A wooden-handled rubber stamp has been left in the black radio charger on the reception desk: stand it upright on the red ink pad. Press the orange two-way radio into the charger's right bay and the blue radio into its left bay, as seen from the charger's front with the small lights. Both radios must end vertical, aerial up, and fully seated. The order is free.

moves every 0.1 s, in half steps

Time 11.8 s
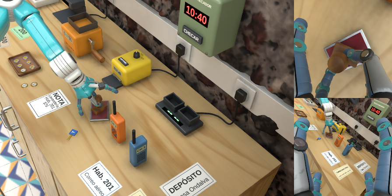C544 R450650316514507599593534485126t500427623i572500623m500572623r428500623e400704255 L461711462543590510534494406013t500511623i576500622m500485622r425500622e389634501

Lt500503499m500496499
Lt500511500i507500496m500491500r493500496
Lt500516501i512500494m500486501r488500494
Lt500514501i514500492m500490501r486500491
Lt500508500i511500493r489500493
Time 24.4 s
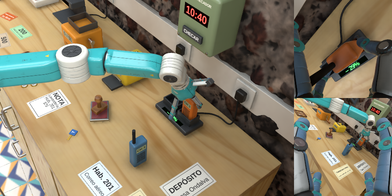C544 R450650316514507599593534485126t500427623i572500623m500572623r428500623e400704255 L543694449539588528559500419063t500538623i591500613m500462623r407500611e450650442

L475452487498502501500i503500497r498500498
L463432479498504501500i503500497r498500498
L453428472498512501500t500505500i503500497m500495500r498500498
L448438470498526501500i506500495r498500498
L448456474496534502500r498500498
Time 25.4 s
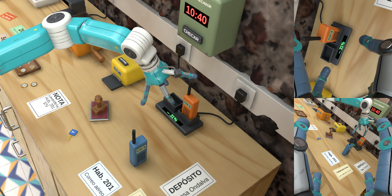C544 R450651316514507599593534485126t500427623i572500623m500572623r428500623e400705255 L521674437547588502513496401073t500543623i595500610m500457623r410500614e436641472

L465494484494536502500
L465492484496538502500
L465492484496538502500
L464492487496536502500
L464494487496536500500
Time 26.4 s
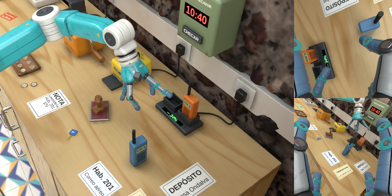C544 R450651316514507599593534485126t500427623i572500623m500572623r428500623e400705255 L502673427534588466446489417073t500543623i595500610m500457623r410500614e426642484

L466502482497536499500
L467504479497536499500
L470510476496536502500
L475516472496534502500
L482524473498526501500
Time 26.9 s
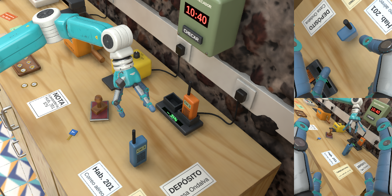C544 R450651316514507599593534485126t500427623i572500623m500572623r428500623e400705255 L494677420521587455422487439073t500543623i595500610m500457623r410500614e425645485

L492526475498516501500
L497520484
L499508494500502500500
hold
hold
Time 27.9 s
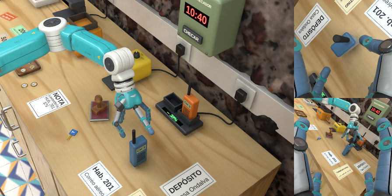C544 R450651316514507599593534485126t500427623i572500623m500572623r428500623e400705255 L496691411522586454419491443073t500543623i595500610m500457623r410500614e428652483

L512548473
L509534481499500498500
L506522489t500496500i502500498m500504500r494500495
L501512493t500488500m500512500
hold
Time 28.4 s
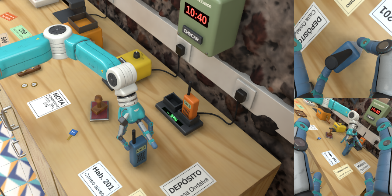C544 R450651316514507599593534485126t500427623i572500623m500572623r428500623e400705255 L498699407523586454419491442060t500536623i595500610m500463623r406500610e431657479

Lt500488500m500512500r497500497
L498496501t500497499i502500498m500505499
Lt500487495i499500500m500518493r501500501
Lt500475488i498500502m500535481r502500502
Lt500468481i496500503m500543471r504500503
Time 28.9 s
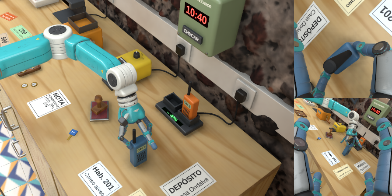C544 R450651316514507599593534485126t500427623i572500623m500572623r428500623e400705255 L498699407523586454419491442046t500530622i592500613m500470622r407500612e431657479

Lt500469482i496500503m500542472r506500504
Lt500467481i495500504m500543471r506500504
Lt500468482i494500504r506500504
L497494499r506500504
hold
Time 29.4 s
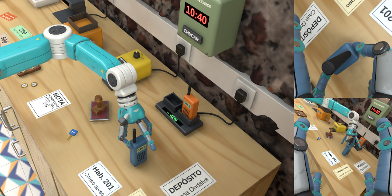C544 R450651316514507599593534485126t500427623i572500623m500572623r428500623e400705255 L498699407523586454419491442045t500529622i584500618m500470622r416500618e431657479

Li497500502r506500503
Li497500502
hold
Lr504500502
L498482501
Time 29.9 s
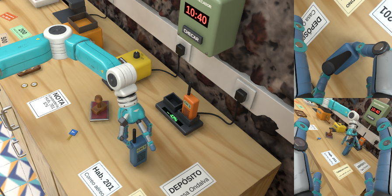C544 R450651316514507599593534485126t500427623i572500623m500572623r428500623e400705255 L498699407523586454419491442045t500529622i581500620m500470622r422500621e431657479

L498464501
L501446508500494500500
L507434521500482500500
L514442533500472500500
L518464542500466500500
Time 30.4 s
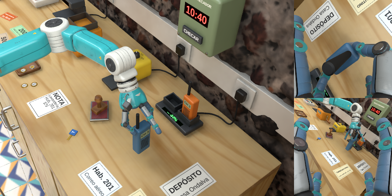C544 R450651316514507599593534485126t500427623i572500623m500572623r428500623e400705255 L501686413530586458429491431045t500529622i581500620m500470622r424500622e430651480

L520482548500462500500
L520488548500462500500
L520488546500462500500e489480509
L520488546500462500500e489484509
L520488548499462498500e491490508
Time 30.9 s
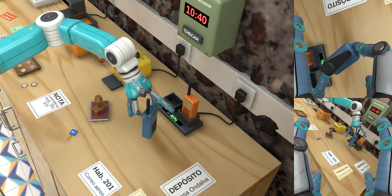C544 R450650316514507599593534485126t500427623i572500623m500572623r428500623e400705255 L507684426542586472458491410045t500529622i581500620m500470622r424500622e427647483

L520490548502462499500
L520490548502462499500
L521490545500462500500
L521488545499462498500
L520488546500462500500
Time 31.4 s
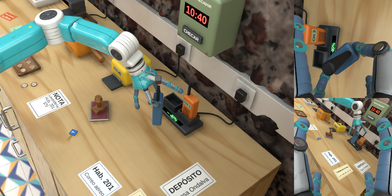C544 R450651316514507599593534485126t500427623i572500623m500572623r428500623e399704255 L514683439550586489493491401045t500529622i581500620m500470622r424500622e427645484

L520490548500462500500
L521490545500462500500
L521488545500462500500
L520488546502462499500
L520490546502462499500
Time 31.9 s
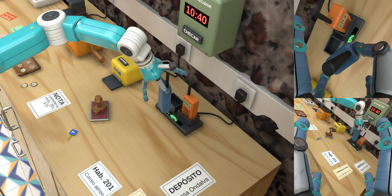C544 R450651316514507599593534485126t500427623i572500623m500572623r428500623e399704255 L520681452550587507529491405045t500529622i581500620m500470622r424500622e429644481

L522490547500462500500
L527494547500462500500
L530498550501464497500
L530504546501474497500
L527510534500484500500
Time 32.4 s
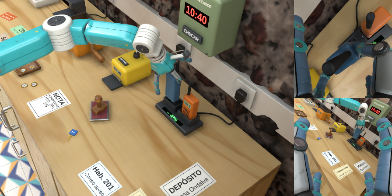C544 R450651316514507599593534485126t500427623i572500623m500572623r428500623e399704255 L529683466545587522557491418045t500529622i581500620m500470622r424500622e435645475

L519508520500492500500
hold
hold
hold
hold
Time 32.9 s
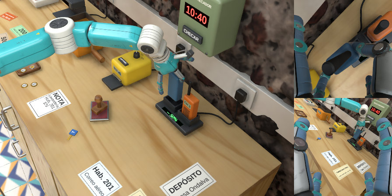C544 R450650316514507599593534485126t500427623i572500623m500572623r428500623e399704255 L531684467545587523558491419045t500529622i581500620m500470622r424500622e437646472

L498498501
L498500501
L498502501503500501500
L497504499
L499504498
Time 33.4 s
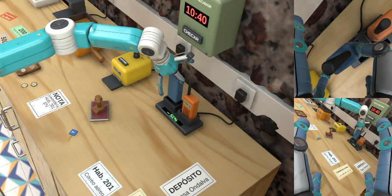C544 R450651316514507599593534485126t500427623i572500623m500572623r428500623e399704255 L531686467544587523558492419045t500529622i581500620m500470622r424500622e437646472

L498504501503500501500
L498504501
L497504499
L497506499
L497506499
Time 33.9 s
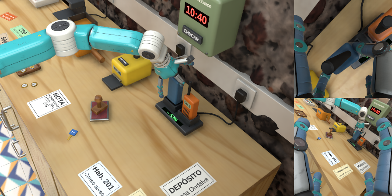C544 R450651316514507599593534485126t500427623i572500623m500572623r428500623e399704255 L531688467544587525558493419045t500529622i581500620m500470622r424500622e437648472

L497506499
L497508499
L498506501
L498506501
L497506499
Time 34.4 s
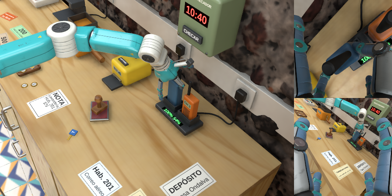C544 R450651316514507599593534485126t500427623i572500623m500572623r428500623e399704255 L531692467544587524558493419045t500529622i581500620m500470622r424500622e437649472

L497506499
L497504499
L498506501
L498506501
L496506502
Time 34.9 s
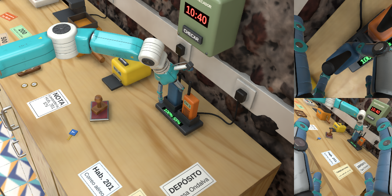C544 R450651316514507599593534485126t500427623i572500623m500572623r428500623e399704255 L531695467544587524558493419045t500529622i581500620m500470622r424500622e437650472

L497506499
L497506499
L497510499
L500496500500500500500
L498496501
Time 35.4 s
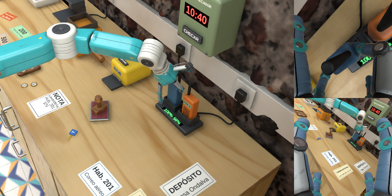C544 R450651316514507599593534485126t500427623i572500623m500572623r428500623e399704255 L531695467544586525558493419045t500529622i581500620m500470622r424500622e437651472

hold
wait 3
L498496501t500471485m500541474
Lt500486495m500521492
Lt500501500m500500501
Lt500502500m500499500
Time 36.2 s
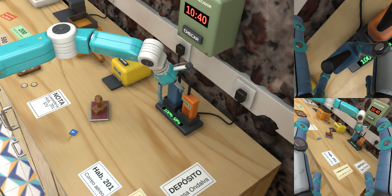C544 R450651316514507599593534485126t500427623i572500623m500572623r428500623e399704255 L531695467544586525558493419049t500531622i581500620m500469622r424500622e437651472

Lt500502500m500498500
Lt500503500m500497500
Lt500505500i506500496m500495500r492500496
Lt500506501i510500493m500495501r488500493
Li511500492r488500493
L497492499i508500494r489500492
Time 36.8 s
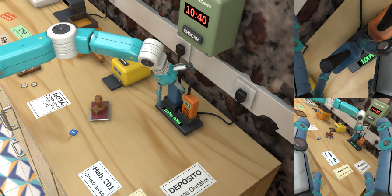C544 R450651316514507599593534485126t500427623i572500623m500572623r428500623e399704255 L531695467544586525558493419061t500537623i589500615m500463623r414500617e437651472

L489476494i507500495m500498500r490500493
L478458490i505500496
L464436483m500499500r495500496
L451424477t500505500m500495500
L437424475t500514500m500487500
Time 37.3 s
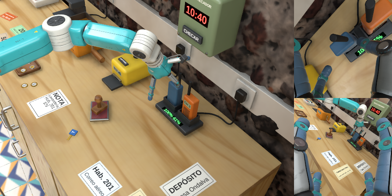C544 R450650316514507599593534485126t500427623i572500623m500572623r428500623e399704255 L524683463545586525558493419065t500539623i596500609m500461623r404500609e433645477

L424430476t500517500m500483500
L416444477498500501500
L420460480
L437474485
L459484489
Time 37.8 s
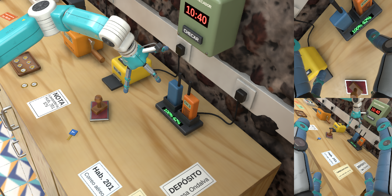C544 R450650316514507599593534485126t500427623i572500623m500572623r428500623e399704255 L504670458545586524558493419098t500556623i596500609m500444623r404500609e422638486

L481490495
L493494499
hold
hold
hold
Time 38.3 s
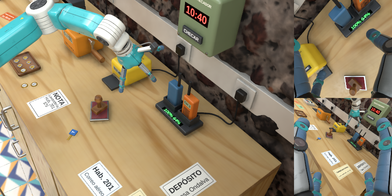C544 R450651316514507599593534485126t500427623i572500623m500572623r428500623e399704255 L501669457544586524558493419099t500556623i596500609m500444623r404500609e421637487

hold
hold
hold
hold
hold
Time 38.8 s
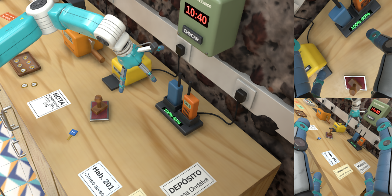C544 R450651316514507599593534485126t500427623i572500623m500572623r428500623e399704255 L502669457544586524558493419099t500556623i596500609m500444623r404500609e421637487

done
